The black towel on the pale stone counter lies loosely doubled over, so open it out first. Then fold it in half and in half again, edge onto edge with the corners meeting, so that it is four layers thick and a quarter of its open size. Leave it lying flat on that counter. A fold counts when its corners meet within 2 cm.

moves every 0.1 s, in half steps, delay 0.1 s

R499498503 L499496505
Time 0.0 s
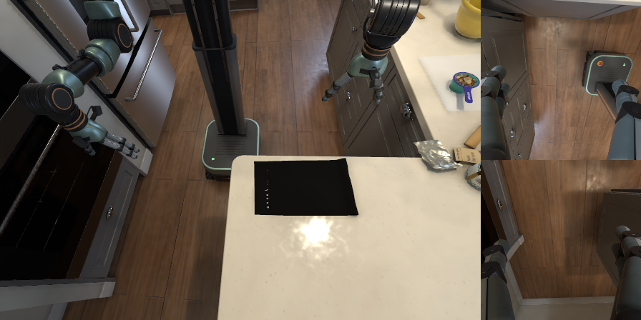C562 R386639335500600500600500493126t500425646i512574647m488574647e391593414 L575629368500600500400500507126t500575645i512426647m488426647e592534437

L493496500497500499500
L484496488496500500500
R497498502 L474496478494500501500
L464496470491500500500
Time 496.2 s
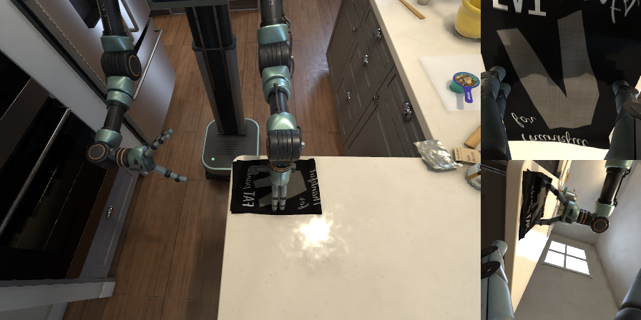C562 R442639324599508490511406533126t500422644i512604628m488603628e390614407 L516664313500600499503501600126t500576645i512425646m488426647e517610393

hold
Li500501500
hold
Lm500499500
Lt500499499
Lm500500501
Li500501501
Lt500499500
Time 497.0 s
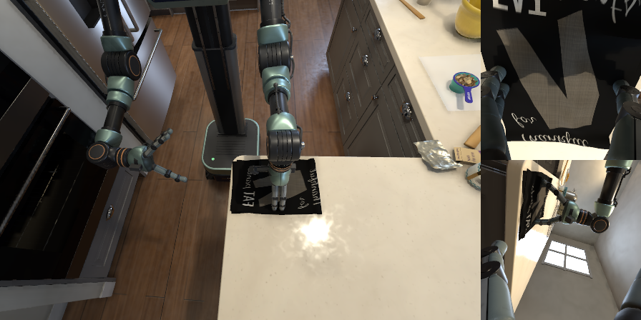C562 R442639324599508490511406533126t500422644i512604628m488603628e390614407 L516664313500600500503500600126t500576645i512425646m488425646e517610393

Lm500501500
Lt500499501i500502500
L501498502
L499494503m500501500
L499490503t500499501
L498488501i500499500
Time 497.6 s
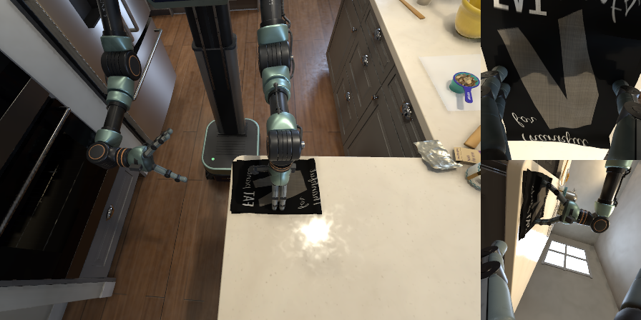C562 R442639324599508490511406533126t500422644i512604628m488603628e390614407 L516664313500600499503501600126t500575645i512427647m488426647e517610393

L500490500m500499500
hold
L499496503
hold
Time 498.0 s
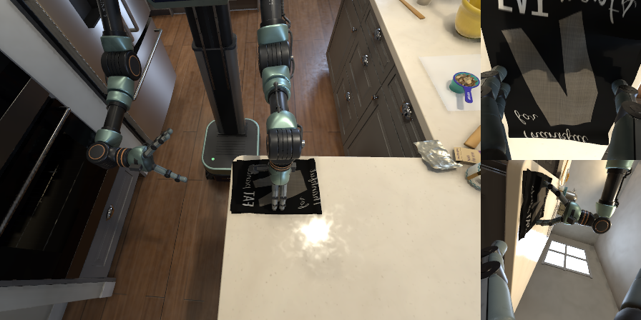C562 R442639324599508490511406533126t500422644i512604628m488603628e390614407 L516662312500600499503501600126t500575646i512426647m488426647e517610393

hold
L501486502t500492500i500508500m500509500
L501474502500502500500t500488500i500512500m500512500
L501476502500510500500i500511500m500511500
L499484505497518499500t500491499i500510499m500510499
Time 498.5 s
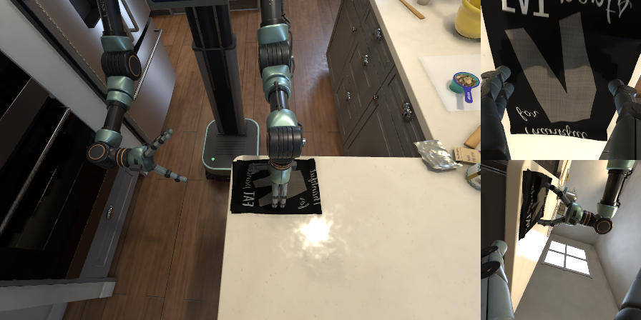C562 R442639324599508490511406533126t500422644i512604628m488603628e390614407 L516660312500600499504501600117t500568646i512433647m488433647e517609393

L497488506497522499500t500494499i500511499m500510499
L493488508497524499500t500494500i500511500m500511500
L492490509497526499500t500494500i500512500m500512500
L491492512499526498500t500493500i500513500m500512500
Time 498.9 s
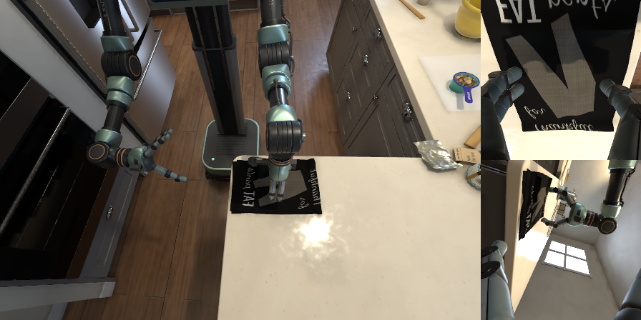C562 R442639324599508490511406533126t500422644i512604628m488603628e390614407 L515657313500600497519502598095t500558646i512446646m488446646e517610394

L491492512499524498500t500492500i500505500m500510500
L489494513497524499500t500492500i500505500m500505500
L487496514497526499500t500492500i500503500m500503500
L487494514497526499500t500499500i500501500m500501500
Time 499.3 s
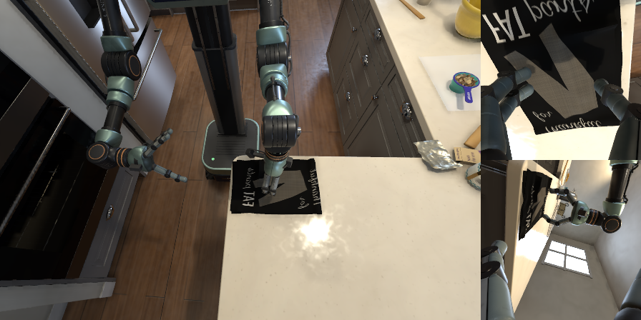C562 R442639324599508490511406533126t500422644i512604628m488603628e390614407 L513656315501600496538504592076t500550646i512456646m488458647e516613396

L490494515497524499500t500499500i500505500m500505500
L490496515498524501500t500499500i500501500m500501500
L489496513498526501500t500496500
L491498512499526498500t500495500
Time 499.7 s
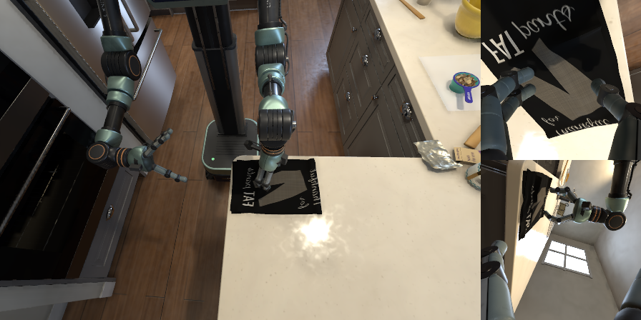C562 R442639324599508490511406533126t500422644i512604628m488603628e390614407 L511655318500600494555505583070t500547646i512460647m488460647e515615399

L491500512499524498500i500503500m500503500
L492498509499524498500t500491499i500508499m500507499
L493498511499524498500t500499500i500499500m500499500
L493498511499524498500i500497500
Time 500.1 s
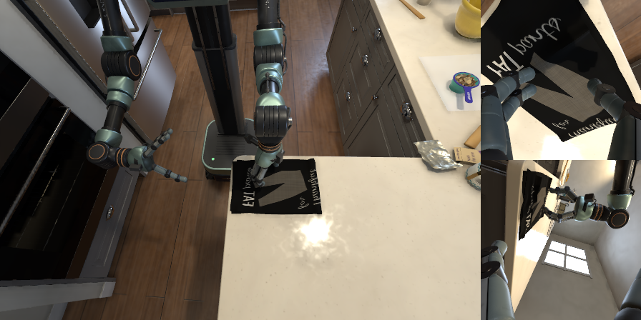C562 R442639324599508490511406533126t500422644i512604628m488603628e390614407 L509655320500600493571505571062t500541646i512462646m488462646e513616402

L493500511499524498500
L490500510499526498500
L491498512497526499500
L491498512497524499500
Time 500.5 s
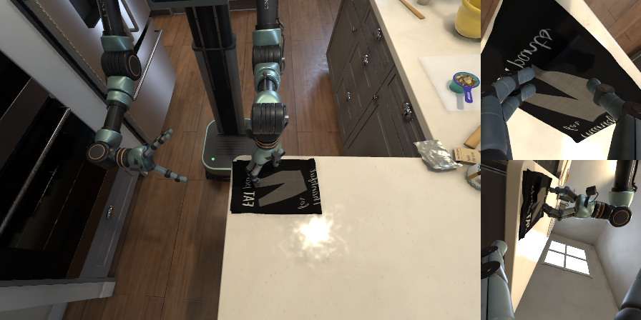C562 R442639324599508490511406533126t500422644i512604628m488603628e390614407 L507655322500600492583505556065t500541646i512459646m488460647e512618404

L492500514499524498500
L491498512498526497500
L491498512498526497500
L491500512499526498500
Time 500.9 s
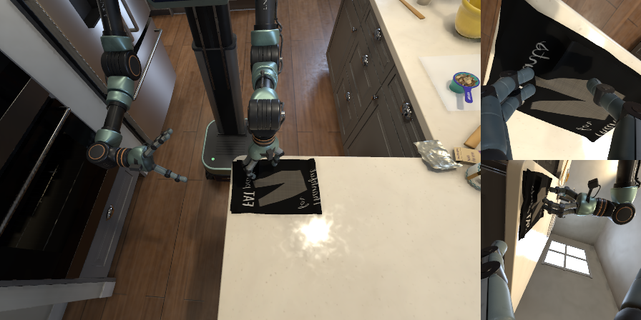C562 R442639324599508490511406533126t500422644i512604628m488603628e390614407 L505655324499600491592504539065t500542646i512459646m488459647e511619406

L491500512499524498500
L491500512499524498500
L492500514499526498500
L494502513499526498500
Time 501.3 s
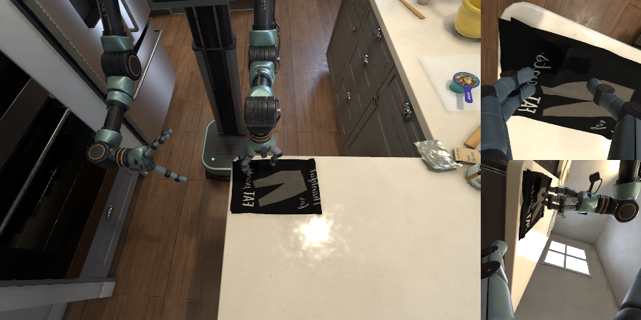C562 R442639324599508490511406533126t500422644i512604628m488603628e390614407 L503656327499599490598503520065t500542646i512459646m488459647e509620409

L493502511499524498500
L492502509499520498500
L493502508499516498500
L495500507500512500500
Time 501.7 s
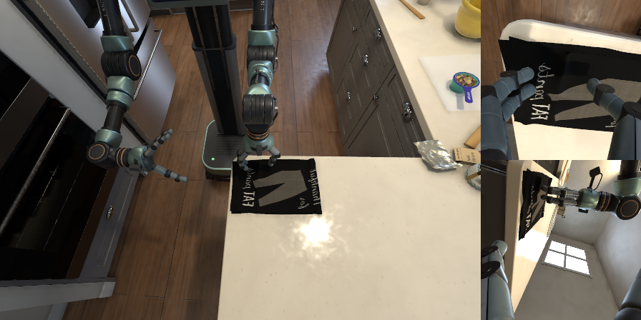C562 R442639324599508490511406533126t500422644i512604628m488603628e390614407 L501657329498599490600502502065t500542646i512459646m488459647e508621411

L499498505500506500500
hold
hold
L499502503
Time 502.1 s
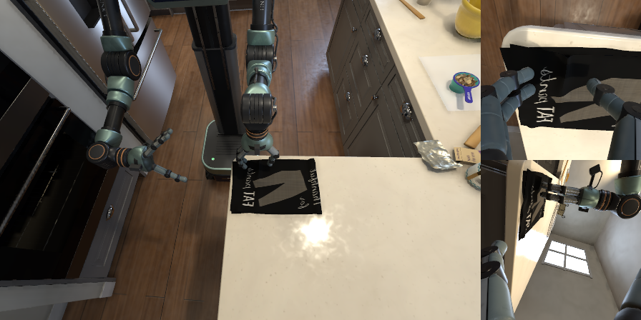C562 R442639324599508490511406533126t500422644i512604628m488603628e390614407 L501657330498599490600501497065t500542646i512459646m488459647e507622412

L498506501503500501500
L498510504504500500500
L498512504504498500500
L496514505504498500500
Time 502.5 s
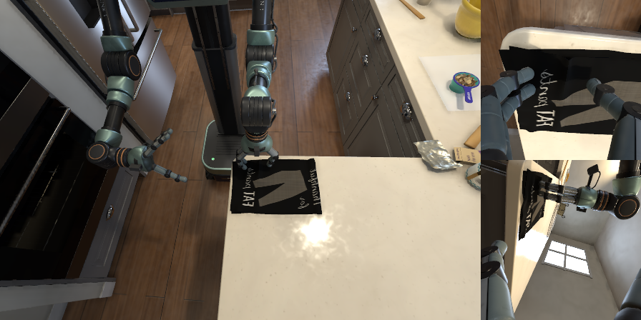C562 R442639324599508490511406533126t500422644i512604628m488603628e390614407 L500658330498600491600502497065t500542646i512459646m488459647e507622411

L498512504504498500500
L498510504504498500500
L500506504
hold
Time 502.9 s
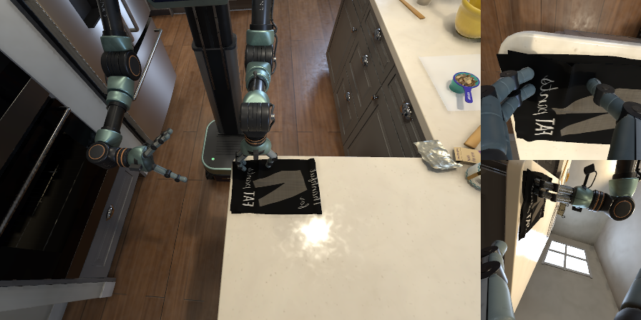C562 R442639324599508490511406533126t500422644i512604628m488603628e390614407 L500662330498600495600501498065t500542646i512459646m488459647e506621411

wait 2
L499500503
L499504503
L499506503
L501504502
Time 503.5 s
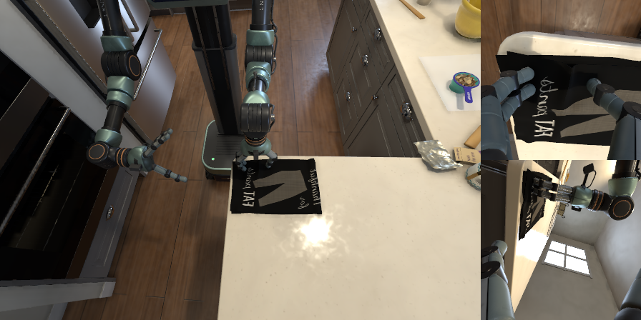C562 R442639324599508490511406533126t500422644i512604628m488603628e390614407 L500663330498600495600501498065t500542646i512459646m488459647e506621411

L501504502
L501504502
L500506500
L500506500
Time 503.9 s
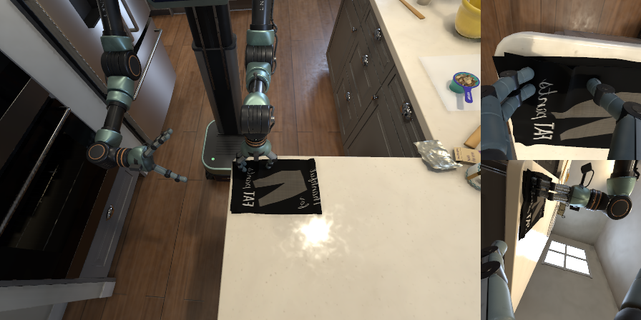C562 R442639324599508490511406533126t500422644i512604628m488603628e390614407 L500664330498600495600501498065t500542646i512459646m488459647e507621411

L499498503
hold
Li500500501
L501498502
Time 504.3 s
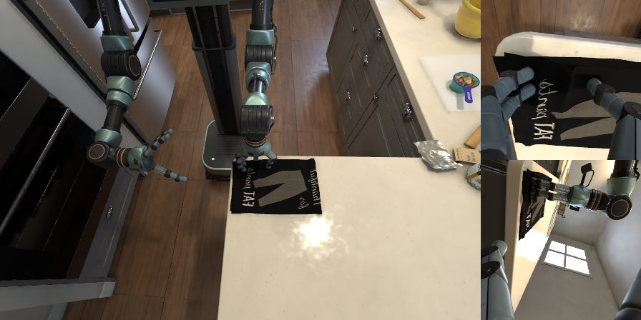C562 R442640324599508490511406533126t500422644i512604628m488603628e390614407 L500664330499600495600501498066t500542646i512459646m488459647e506621411

hold
hold
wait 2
L501500502
L501502502
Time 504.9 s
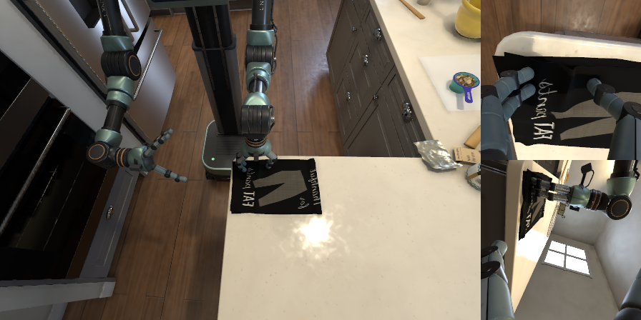C562 R442639324599508490511406533126t500422644i512604628m488603628e390614407 L500664330498600495600502498066t500542646i512459647m488459647e507621411

hold
hold
hold
Li500500499
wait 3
L499502503t500501499
Li500500501
hold
hold
Lt500500501
hold
